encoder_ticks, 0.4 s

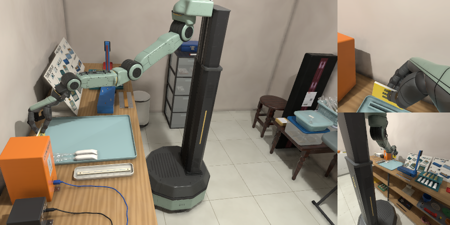R joints -32 58 40 -9 -52 41, 818 473 147, 8 34 -94, 100 0 9, 1, tips 19 44 148, 30 65 149, 8 64 150, -14 51 67. Torso joints 609. Base. Camera 475 1508 836, -21 -84 -50, -98 18 9
1681,2704,2499,1944,1454,2514,1,19,44,148,30,65,149,8,64,150,-14,51,67,609,0,0,2048

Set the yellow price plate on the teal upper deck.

1681,2705,2485,1943,1467,2517,0,20,54,145,29,60,148,7,58,147,-14,51,67,648,0,0,2048
